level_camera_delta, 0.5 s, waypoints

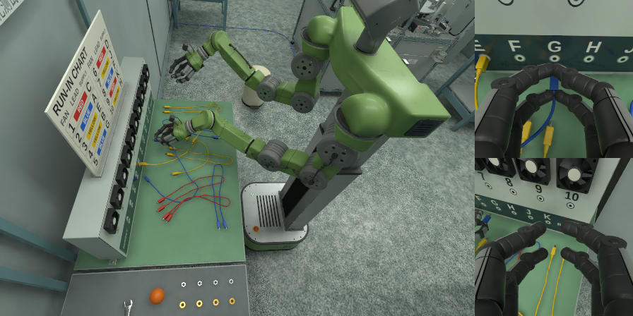R -210 722 932, -76 56 -34, -41 0 91, 15, tips 18 -16 146, 18 16 146, -18 16 146, -18 -16 146. L -254 859 671, -87 49 -5, -6 0 100, 0, tips 18 3 145, 18 -6 145, -18 -7 146, -18 8 146. Base. Camera 941, 9 82 56, 99 -11 0

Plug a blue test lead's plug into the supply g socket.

R500499499500500500501t500499500i500500500m500500500r500500500 L500511502501499500500t500471478i500542466m500544464r500456464 B500500500
